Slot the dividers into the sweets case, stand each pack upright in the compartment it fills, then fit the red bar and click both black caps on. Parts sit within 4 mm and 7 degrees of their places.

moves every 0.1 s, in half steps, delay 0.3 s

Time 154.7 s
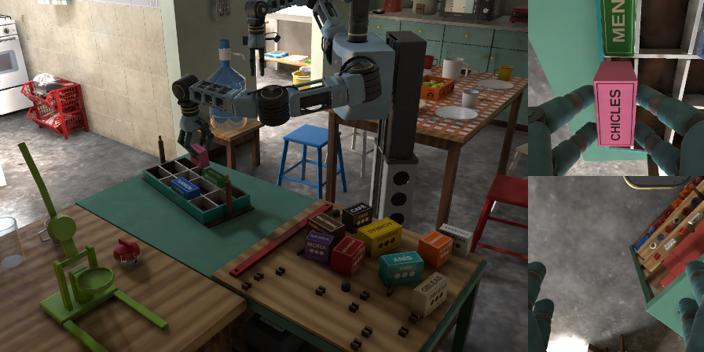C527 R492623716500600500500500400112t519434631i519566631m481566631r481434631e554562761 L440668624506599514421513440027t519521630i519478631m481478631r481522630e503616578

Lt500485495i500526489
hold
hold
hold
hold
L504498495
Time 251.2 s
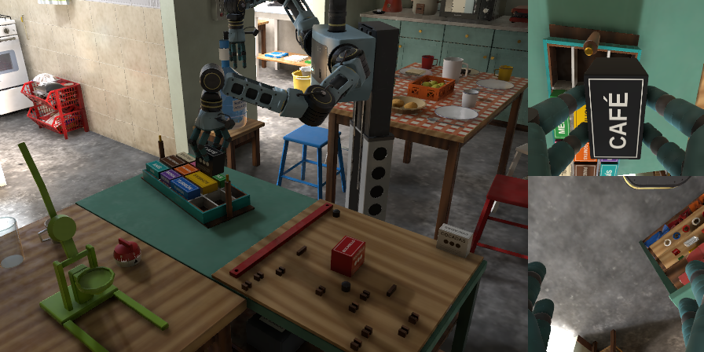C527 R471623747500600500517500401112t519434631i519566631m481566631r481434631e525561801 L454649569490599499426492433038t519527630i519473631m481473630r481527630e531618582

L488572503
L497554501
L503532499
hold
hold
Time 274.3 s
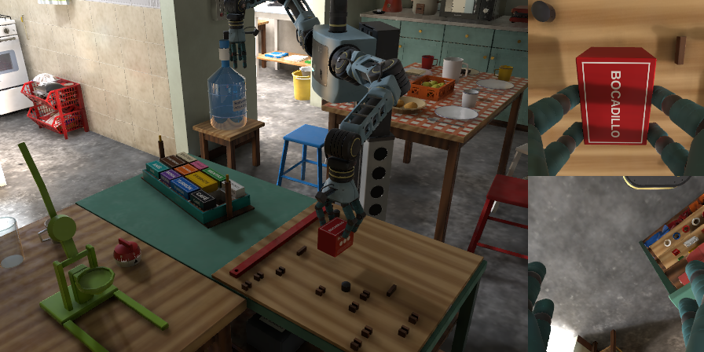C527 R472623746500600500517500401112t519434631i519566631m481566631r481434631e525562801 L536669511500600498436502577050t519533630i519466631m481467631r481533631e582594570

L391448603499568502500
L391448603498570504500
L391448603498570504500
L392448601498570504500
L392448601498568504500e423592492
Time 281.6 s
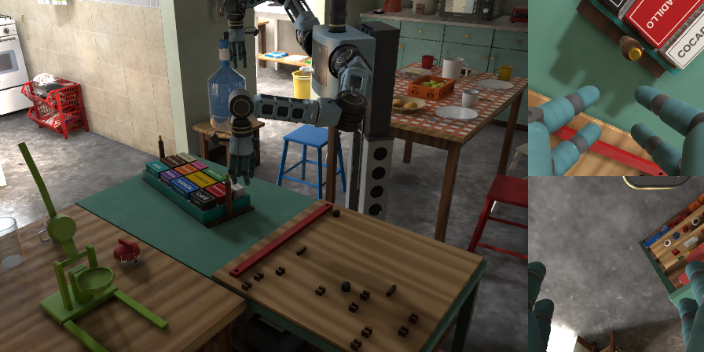C527 R471623746500600500517500401112t519434631i519566631m481566631r481434631e525562801 L484664555499600500506500600033t519525631i519476630m481476630r481524630e560616570

L572524436501424498500
L571522437498428499500
L564520445498436499500
L556516452500444500500
L542512464500458500500
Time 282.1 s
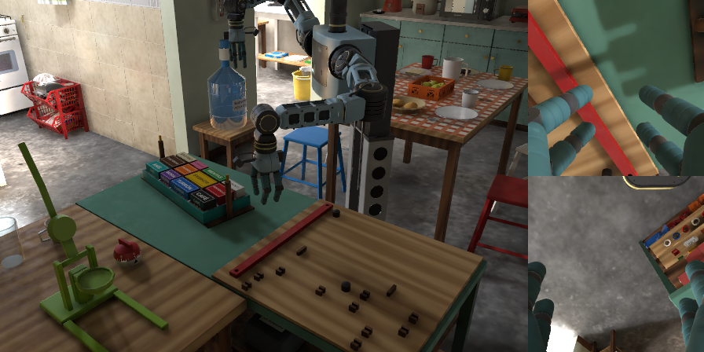C527 R471623746500600500517500401112t519434631i519566631m481566631r481434631e525562801 L499669541500600500454500589037t519527631i519473631m481473631r481527631e572608569

L531508474500470500500
L517504486498482499500
L509500495
hold
hold
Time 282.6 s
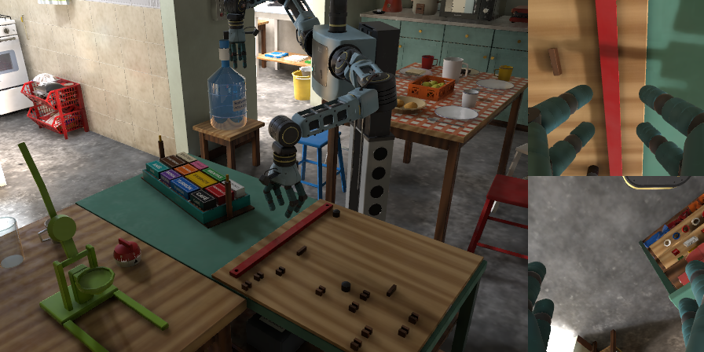C527 R472623746500600500517500401112t519434631i519566631m481566631r481434631e525562801 L509673532500600500425500567037t519527631i519473631m481473631r481527631e575604569

hold
hold
hold
L500498504
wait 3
L503516503
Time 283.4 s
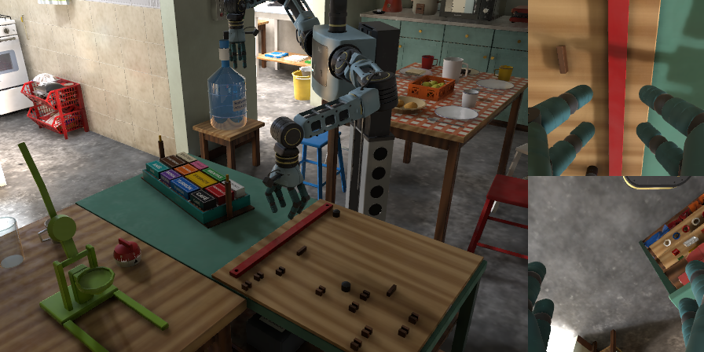C527 R471623746500600500517500401112t519434631i519566631m481566631r481434631e525562801 L509673532500600499424501565037t519527631i519473631m481473631r481527631e575604569

L503536503502500501500
L503556503
L501566503
L502568501
L504566502
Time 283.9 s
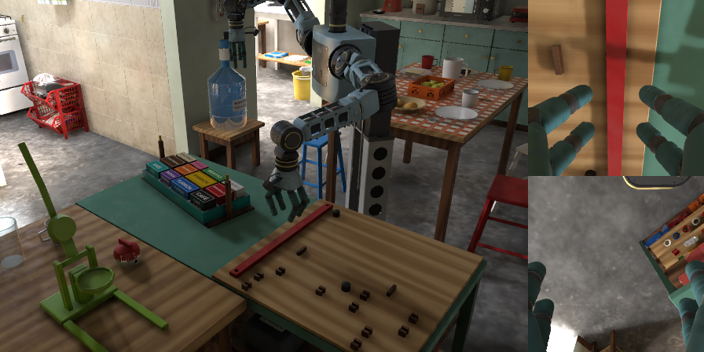C527 R472623746500600500517500401112t519434631i519566631m481566631r481434631e525562801 L509678532500600500424500565037t519527631i519473631m481473631r481527631e575606569

L504554502
L503540503
L501522503
hold
hold
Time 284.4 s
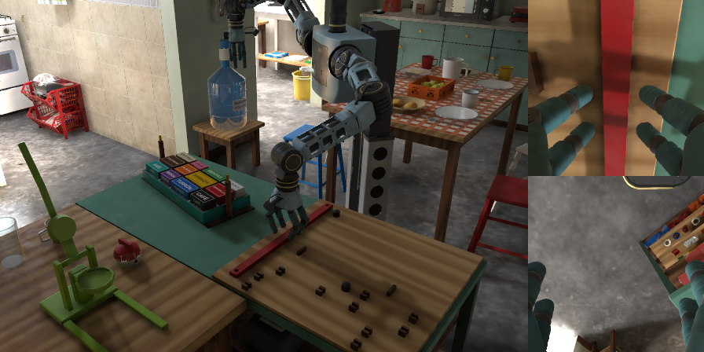C527 R471623746500600500517500401112t519434631i519566631m481566631r481434631e525562801 L509692532500600501424500565037t519527631i519473631m481473631r481527631e572612569

hold
Lt500494500i500506500m500506500r500494500
Lt500488500i500512500m500512500r500488500
Lt500488500i500513500m500512500r500488500
Lt500496499i500506499m500506499r500494499
Lt500490496i500516494m500516494r500485494
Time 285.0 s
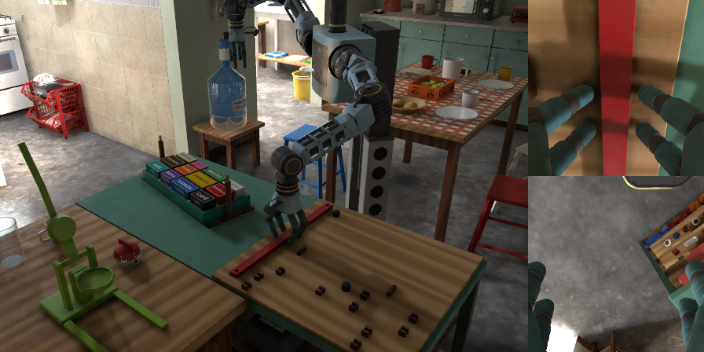C527 R471623746500600500517500401112t519434631i519566631m481566631r481434631e525562801 L509693532500600500424500565023t519519631i519480631m481480631r481520631e572612569

Lt500483492i500526487m500526487r500475488
Lt500481491i500528486m500528486r500473486
Lt500481491i500529485m500529485r500472486
L503496503t500481491i500530484m500530484r500471484
L501486503t500480491i500531483m500531483r500470484
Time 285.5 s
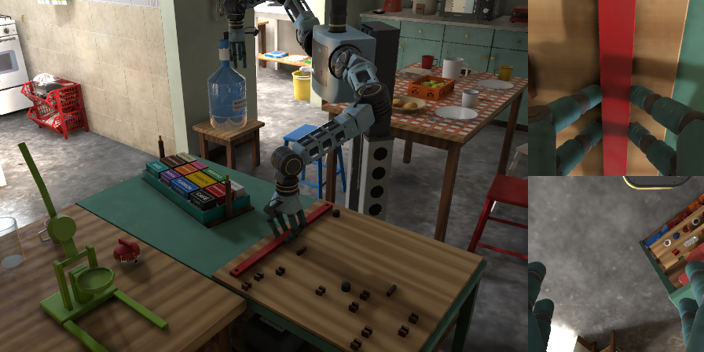C527 R471623746500600500517500401112t519434631i519566631m481566631r481434631e525562801 L509693532500600500424500565018t519517630i519483631m481483631r481517631e572612569

L500474504
L486452516500494500500
L473434532500484500500
L450422554500472500500
L433418573500462500500
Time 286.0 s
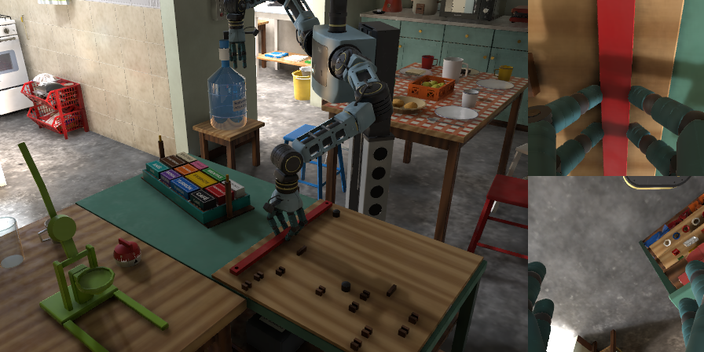C527 R472623746500600500517500401112t519434631i519566631m481566631r481434631e525562801 L508688534500600500423500564017t519516630i519483631m481483631r481516630e572610569

L420418587500456500500
L416418592500454500500
L414418591500452500500
L414420591500452500500
L413422593502452501500
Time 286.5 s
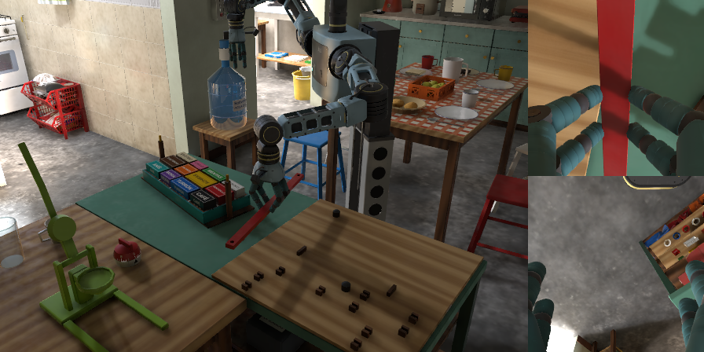C527 R471623746500600500517500401112t519434631i519566631m481566631r481434631e525562801 L494672548500600500409500541017t519516630i519483631m481483631r481516630e568613569

L412426597502452501500
L407440601500450500500e392516538
L403458606501446498500e389498543
L401472607500444500500e391484548
L399478606500444500500e394476556
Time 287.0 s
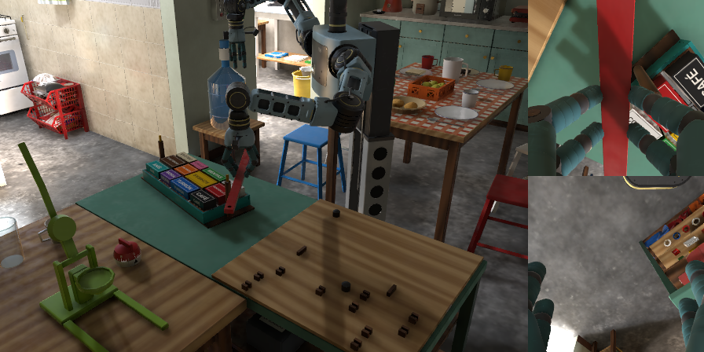C527 R471623746500600500517500401112t519434631i519566631m481566631r481434631e525562801 L474656568500600500400500504017t519516630i519483631m481483631r481516630e548620574

L401478607499444502500e397476566
L403480606499446502500
L411482598499450502500
L420488587499454502500
L437502568501464503500
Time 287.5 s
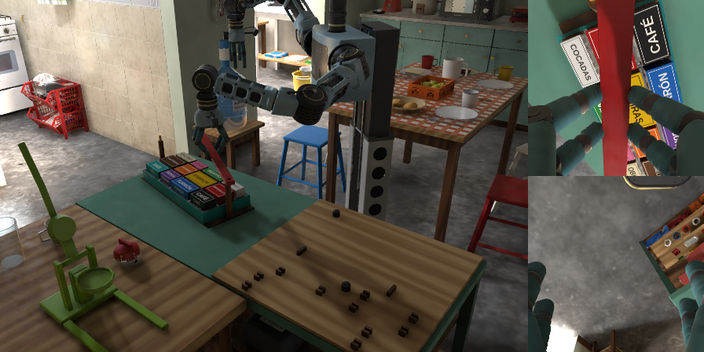C527 R471623746500600500517500401112t519434631i519566631m481566631r481434631e525562801 L451651591501600500407501462017t519516630i519483631m481483631r481516630e525616587

L453516552501472503500
L474532530501484503500
L486538516499492502500
L496530505499496502500
hold
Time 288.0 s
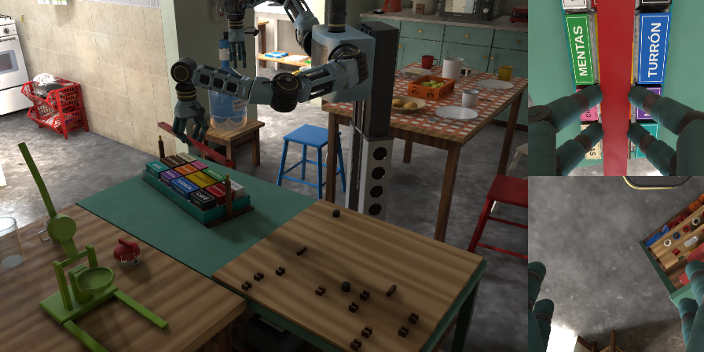C527 R471623747500600500517500401112t519434631i519566631m481566631r481434631e525562801 L437652606501600500421501439017t519516630i519483631m481483631r481516630e512613601

hold
Lt500481491i500532482
hold
hold
hold
L504500500
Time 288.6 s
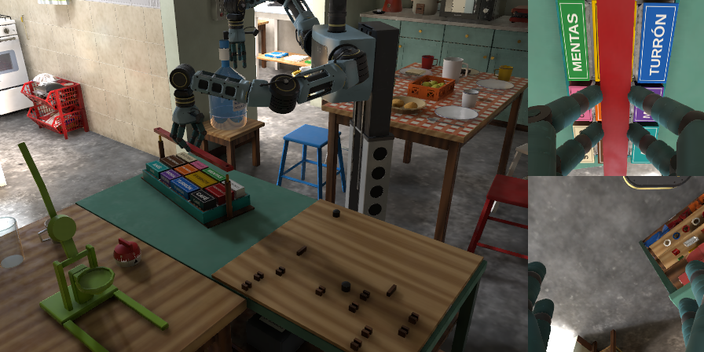C527 R471623747500600500517500401112t519434631i519566631m481566631r481434631e525562801 L436656606500600500422500438017t519516630i519483631m481483631r481516630e512614602

L505500498
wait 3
L502510501500502500500
L502520501
L502524501502502501500
L503520499
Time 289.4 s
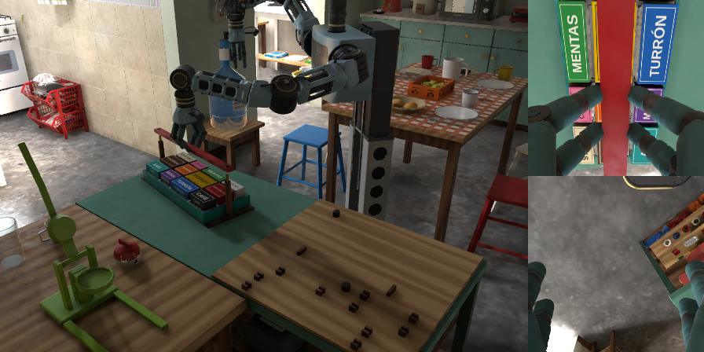C527 R471623747500600500517500401112t519434631i519566631m481566631r481434631e525562801 L436656606500600500422500438017t519516630i519483631m481483631r481516630e512614602

L503514499
L504512500
hold
hold
hold
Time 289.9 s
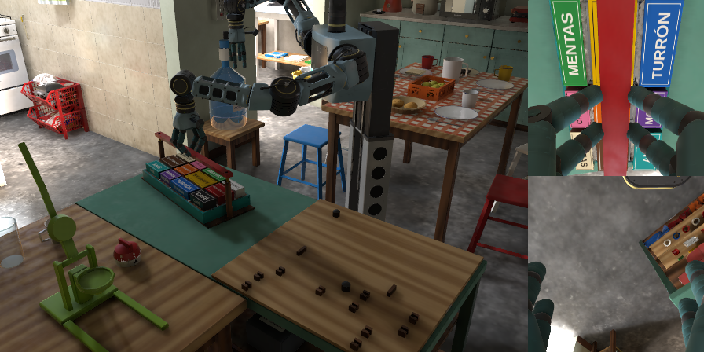C527 R471623747500600500517500401112t519434631i519566631m481566631r481434631e525562801 L436661606500600501421500439017t519516630i519483631m481483631r481516630e512616602

L502506501
L502512501
L502518501
L503516499
L504512500
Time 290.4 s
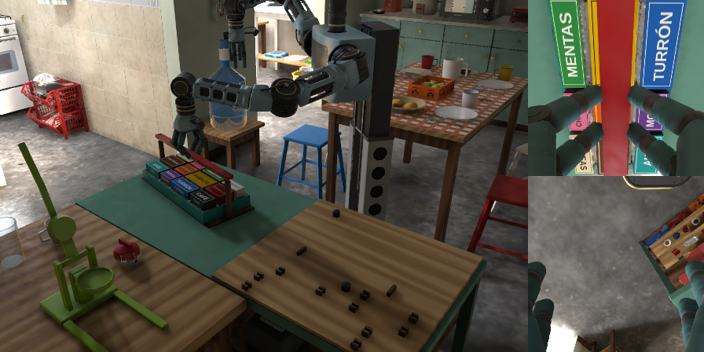C527 R471623747500600500517500401112t519434631i519566631m481566631r481434631e525562801 L436662606500600501421500439017t519516630i519483631m481483631r481516630e512617602

hold
hold
hold
L503500499t500486494i500525487m500524488r500477489
Lt500495498i500509497m500509497r500492497
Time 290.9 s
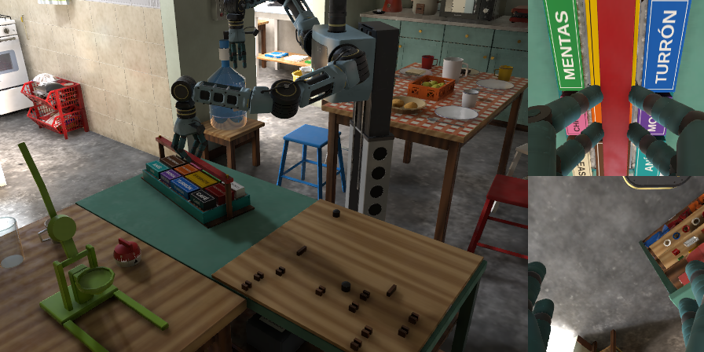C527 R471623747500600500517500401112t519434631i519566631m481566631r481434631e525562801 L436664606500600500421500439018t519517630i519483631m481483631r481517630e513618602

Lt500501500i500499500m500499500r500501500
L504496500t500503500i500497500m500497500r500503500
L505482498t500505500i500495500m500495500r500505500
L511466496t500509500i500491500m500491500r500509500
L526458492t500507501m500493500
L543462486500498500500i500495500r500505500
L569478473500496500500i500499500
L591494461500494500500
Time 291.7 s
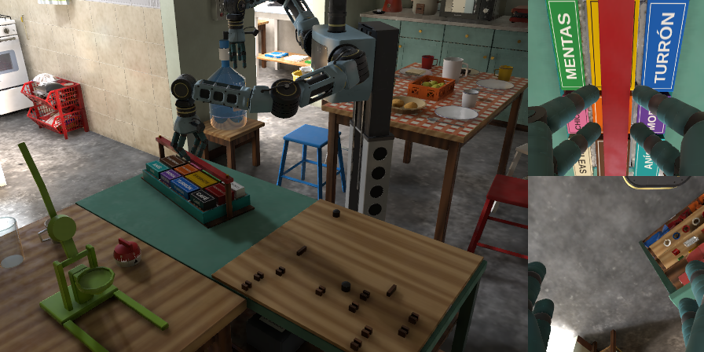C527 R471623747500600500517500401112t519434631i519566631m481566631r481434631e525562801 L437660606500600500421500439035t519526630i519474631m481474631r481525631e514617600

L615508452501492498500
L629516445501492498500
L636524444502492496500
L639526443502492496500
L638528445502492496500
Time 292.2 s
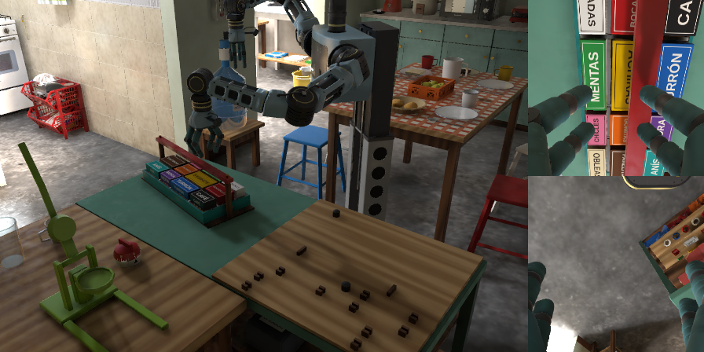C527 R471623747500600500517500401112t519434631i519566631m481566631r481434631e525562801 L454658599499600500423499436038t519527631i519473631m481473631r481527631e531621583

L638528445501492498500
L638530445501492498500
L638530445502492496500
L638528445502492496500
L638528445501492498500
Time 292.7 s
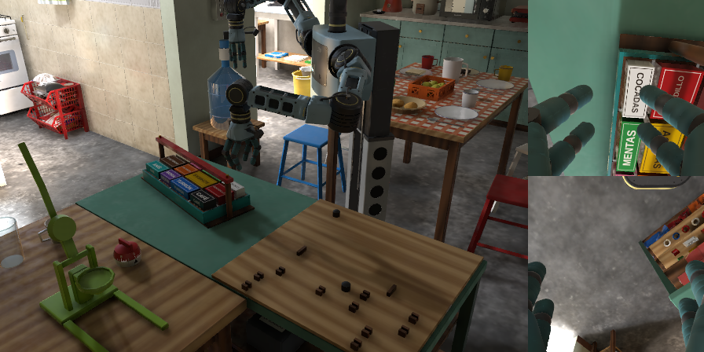C527 R471623746500600500517500401112t519434631i519566631m481566631r481434631e525562801 L487665585499600499428498431038t519527631i519473631m481473631r481527631e563614570

L638528445501492498500
L638526445501492498500
L634526448501492498500
L627526449501492498500
L614522454501494498500
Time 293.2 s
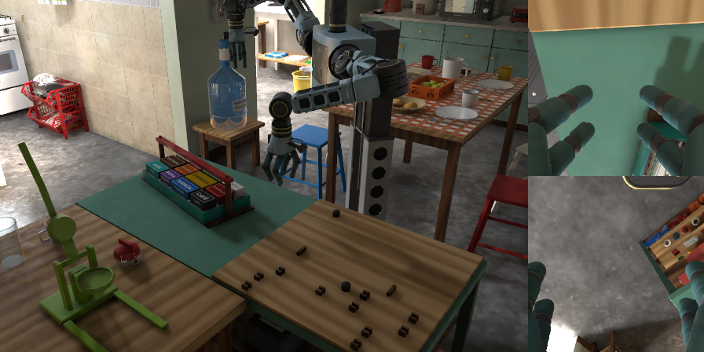C527 R472623746500600500517500401112t519434631i519566631m481566631r481434631e525562801 L514672575500600500431499427038t519527631i519473631m481473631r481527631e588588573

L598518460500494500500
L576514470
L555510478498496499500
L532506488
L515502496
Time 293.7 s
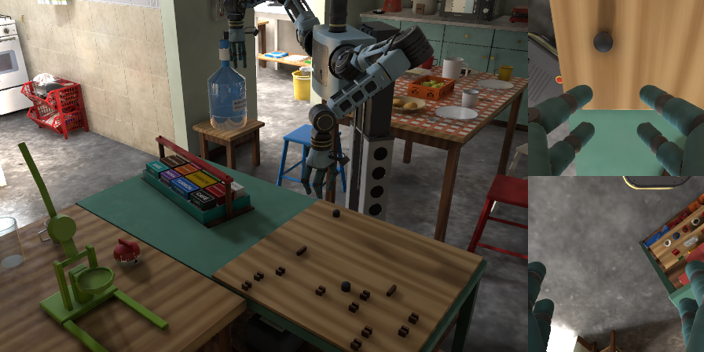C527 R472623746500600500517500401112t519434631i519566631m481566631r481434631e525562801 L539677564499600500435500424038t519527631i519473631m481473631r481527631e599576582

hold
hold
hold
hold
hold
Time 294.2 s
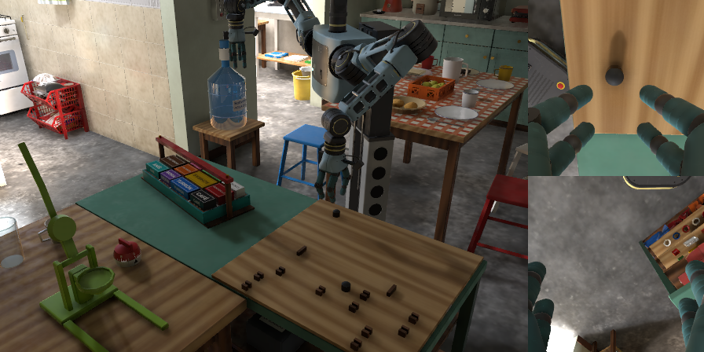C527 R471623746500600500517500401112t519434631i519566631m481566631r481434631e525562801 L545678562500600500436500423038t519527631i519473631m481473631r481527631e600574583

L501498503
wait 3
L500518504t500497500i500503500m500503500r500497500
L499538506t500491498i500513497m500513497r500487497
L502558505t500497499i500505499m500504499r500496499e484532476
L501562503t500490497i500515496m500515496r500486496e481534474
L503556503t500502501i500496501m500497501r500503501
L503542503m500496502r500504502
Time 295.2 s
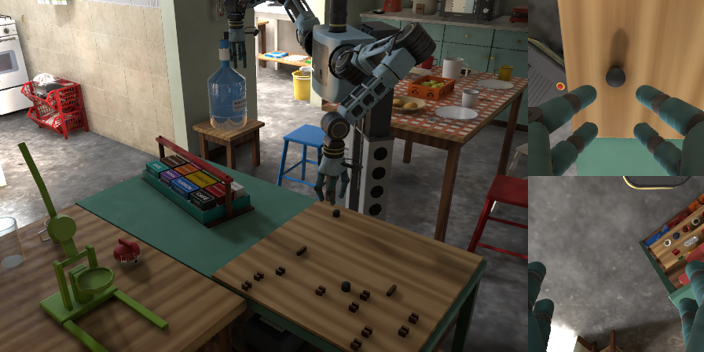C527 R471623746500600500517500401112t519434631i519566631m481566631r481434631e525562801 L544684563500600500436500423025t519521630i519480630m481480630r481520629e598577581

L503524503500500500500
Li500496501
hold
hold
Lt500494500i500505500m500505500r500494500
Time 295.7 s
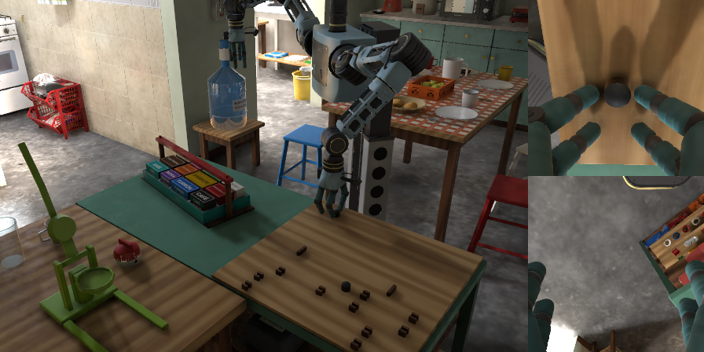C527 R471623746500600500517500401112t519434631i519566631m481566631r481434631e525561801 L545693563500600500436500423029t519523631i519477631m481478631r481523631e595582577

Lt500490500i500510500r500490500
Lt500495500m500505500r500495500
Lt500495500i500504500m500505500r500495500
Lt500501500i500499500m500505500r500496500
L502500501t500498499i500503499m500501499r500498499
Lt500492497i500513495m500509496r500490496
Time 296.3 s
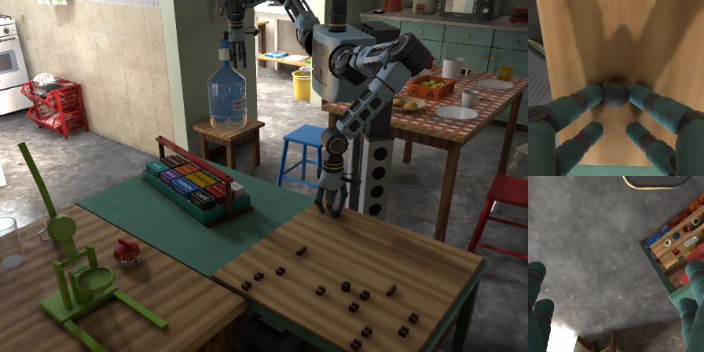C527 R471623746500600500517500401112t519434631i519566631m481566631r481434631e525561801 L545693563500600500436500423019t519517631i519482632m481482631r481516631e595582577

Lt500486495i500523491m500517492r500482492
L501496503t500482493i500527487m500522489r500478489
L499478502t500483492r500484491
L490458502500502500500t500483493i500526488m500514493r500487493
L470440504500508500500t500484494i500525489m500512494r500488494
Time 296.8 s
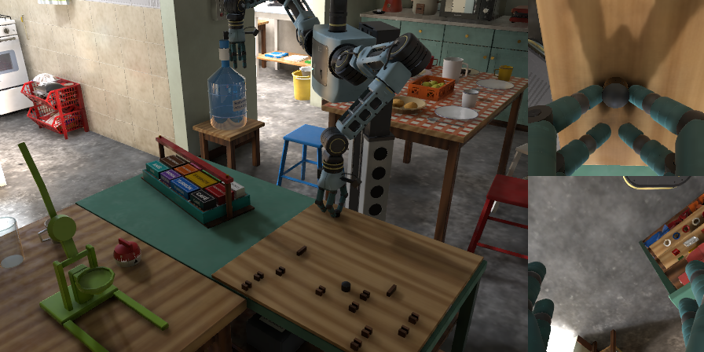C527 R471623746500600500517500401112t519434631i519566631m481566631r481434631e525561801 L545693563500600500436500423016t519516631i519484631m481493627r481505627e595582577

L444430508500516500500t500485494i500524489r500489494
L415426510500524500500
L391424513500532500500t500486494m500511495r500490494
L376422513502534501500i500523490r500490495
L371422515501536503500
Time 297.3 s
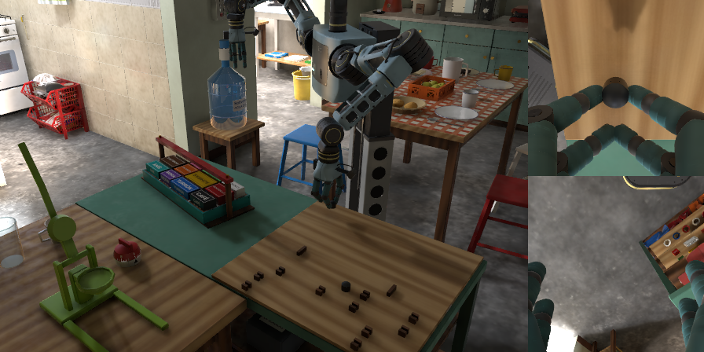C527 R472623746500600500517500401112t519434631i519566631m481566631r481434631e525561801 L538682564500600500432500427016t519515631i519483631m481493627r481505627e596580578

L371422515499536502500
L371422515499536502500t500487495m500510495
L371422515500536500500r500490495
L371422515500536500500
L373424516500534500500i500522490e355614506
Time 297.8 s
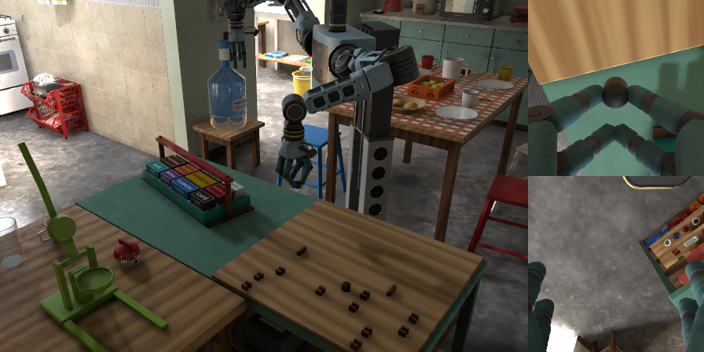C527 R471623746500600500517500401112t519434631i519566631m481566631r481434631e525561801 L511665566500600500415500447016t519515631i519483631m481493628r481505628e583594571

L377428516499532502500
L388434516499530502500e362532531
L403444516497528501500e381498533
L424462515497522501500e414480528
L443484510497518501500e443478521
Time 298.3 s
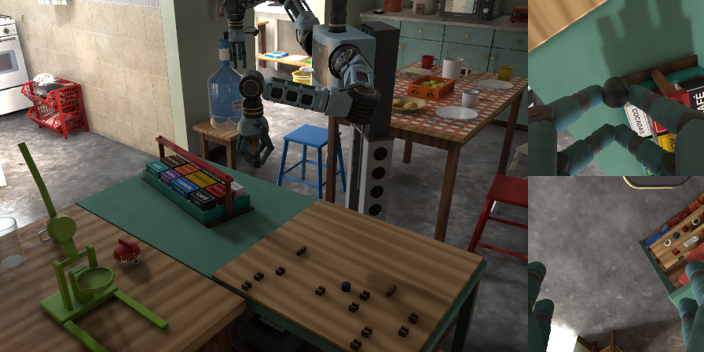C527 R471623746500600500517500401112t519434631i519566631m481566631r481434631e525562801 L483648568500600501404501471016t519515631i519483631m481493628r481505628e553615571

L464510506e471484511
L479526504497506503500
L490524502
L497514501499502502500
hold
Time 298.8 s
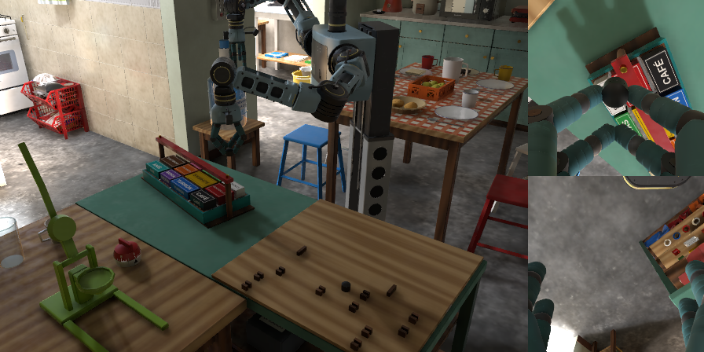C527 R471623747500600500517500401112t519434631i519566631m481566631r481434631e525562801 L468644570501600501401501485016t519515631i519483631m481493628r481505628e541612575

hold
hold
L501510503
L501524503497500501500
L501540503
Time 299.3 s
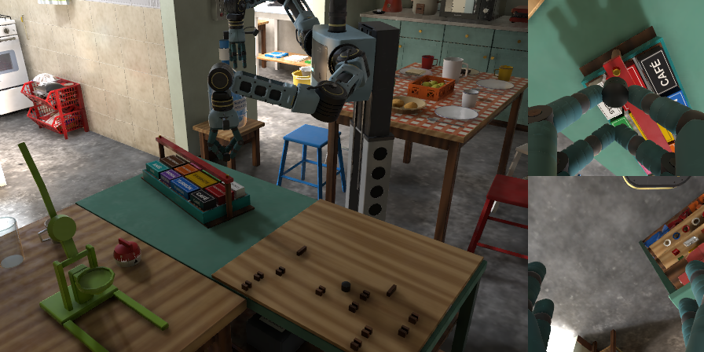C527 R471623746500600500517500401112t519434631i519566631m481566631r481434631e525562801 L467647570500600500401500486016t519515631i519483631m481493628r481505628e541612575

L502546501
L502544501
L502536501
L504526502
L504518502
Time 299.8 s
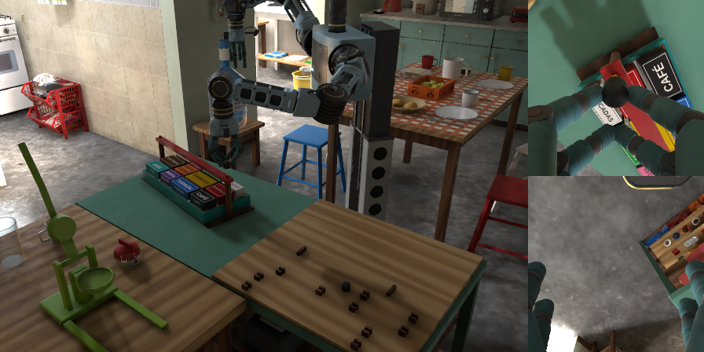C527 R471623746500600500517500401112t519434631i519566631m481566631r481434631e525562801 L467655570500600499401500486016t519515631i519483631m481493628r481505628e542614575

L504512502
L502512501
hold
hold
hold
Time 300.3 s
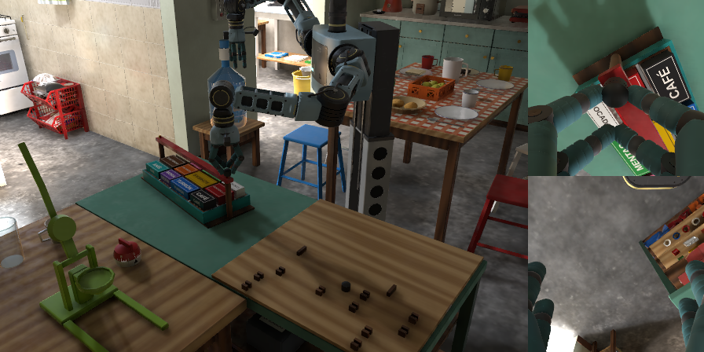C527 R471623746500600500517500401112t519434631i519566631m481566631r481434631e525562801 L467659570500600499401500486016t519515631i519483631m481493628r481505628e543616575

hold
L501502503
L501506503
L502510501
L504510502
L504512502
L502514501
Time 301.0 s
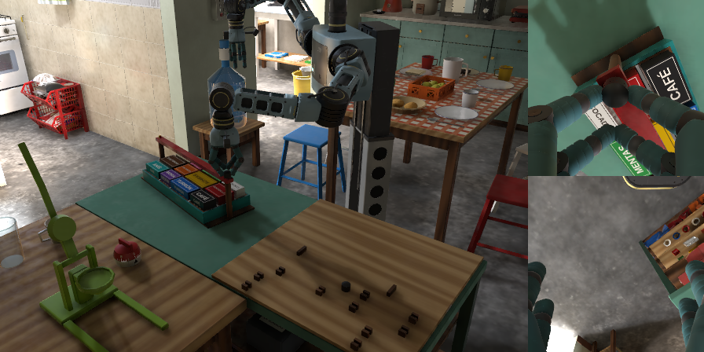C527 R471623746500600500517500401112t519434631i519566631m481566631r481434631e525562801 L467661570500600499401500486016t519515631i519483631m481493628r481505628e543616575

L502514501i500523490
L502510501
L502506501t499485494i500524489m500511494r500489494
L502500501
L502496501
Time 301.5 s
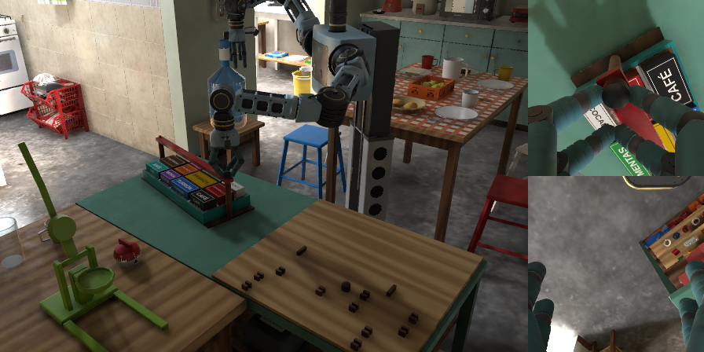C527 R472623747500600500517500401112t519434631i519566631m481566631r481434631e525562801 L467661570499600498401499486015t519516631i519484631m481493628r481505628e543616575

L502494501m500512494r500488494
hold
Lt500486495
hold
hold
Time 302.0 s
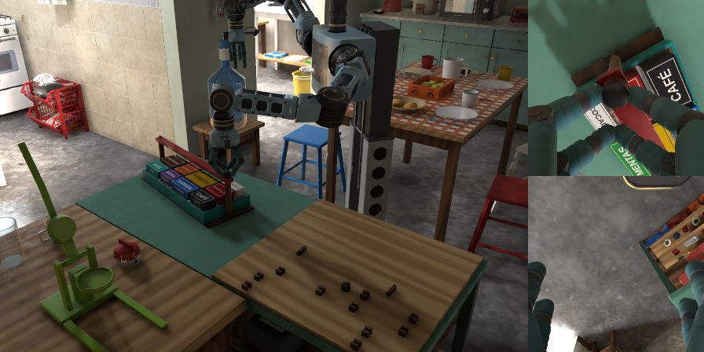C527 R471623746500600500517500401112t519434631i519566631m481566631r481434631e525562801 L467661570500600499401500486016t518515631i519483631m481494627r481505628e543616575

hold
Lt500489496i500519492m500508496r500492495
L503500503t500496499i500507498m500503499r500497499
Lt500501500i500499500m500499500r500501500
L504496502t500503500i500497500m500497500r500503500
L504480500t500505500i500495500m500495500r500505500
L510460498t500511500i500490500m500487502r500515502
L522454490t500509500i500493500m500486503r500516503
L540460483t500504500m500487503r500514503
L565480467500502500500
L590498454r500505501
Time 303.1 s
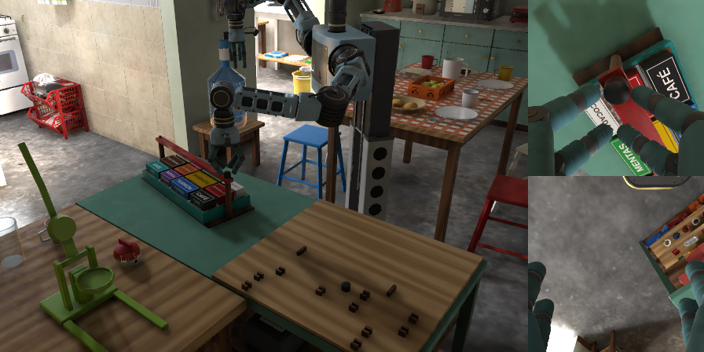C527 R471623746500600500517500401112t519434631i519566631m481566631r481434631e525562801 L468657570500600499401499486032t519524631i519476632m481485629r481514629e544615574

L610514444501504498500
L624522437501504498500m500498500r500502500
L630524433501504498500
L633526432501504498500m500499500
L632526433501504498500
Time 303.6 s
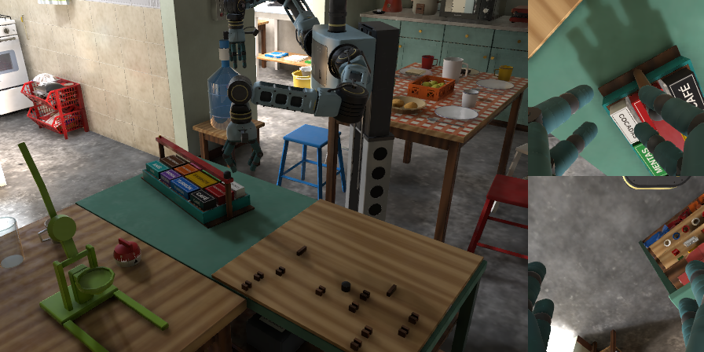C527 R471623746500600500517500401112t519434631i519566631m481566631r481434631e525562801 L485655561499600499401499488036t519526631i519474631m481475631r481525631e564609569

L630526433501504498500
L629524435500504500500
L630524433500504500500e575450529
L632524433500504500500e566462529
L632526433e558474528
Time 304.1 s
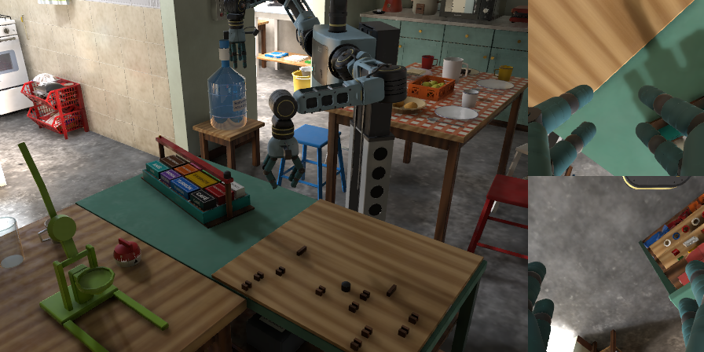C527 R472623746500600500517500401112t519434631i519566631m481566631r481434631e525562801 L513661546500600499400500491036t519526631i519474631m481474631r481526631e587595571

L632524433500504500500
L630526433
L630526433500504500500
L629526435499504497500
L631524435499504497500
